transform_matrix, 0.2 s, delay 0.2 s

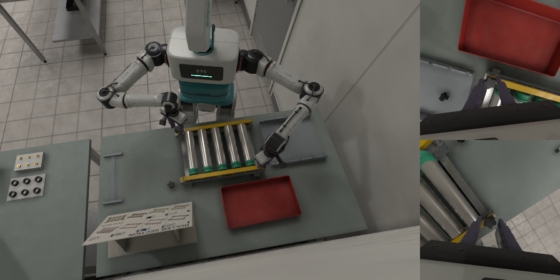R 324 -117 963, 0 0 -100, -47 -88 0, 47. L 479 343 962, 0 1 -100, 65 -76 0, 36. Base. Camera 931 134 2127, -43 -5 -90, -11 99 -1
right matrix: 0.884 -0.468 0.000 0.324 -0.468 -0.884 0.002 -0.117 -0.001 -0.002 -1.000 0.963; gripper: 0.047
left matrix: 0.762 0.647 0.001 0.479 0.647 -0.762 0.006 0.343 0.005 -0.004 -1.000 0.962; gripper: 0.036
base: 0.000 0.000 0.000

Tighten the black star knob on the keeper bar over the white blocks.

right matrix: 0.928 0.371 0.002 0.324 0.371 -0.928 -0.003 -0.116 0.001 0.004 -1.000 0.963; gripper: 0.007
left matrix: 0.622 0.783 0.001 0.480 0.783 -0.622 -0.002 0.341 -0.001 0.002 -1.000 0.962; gripper: 0.000
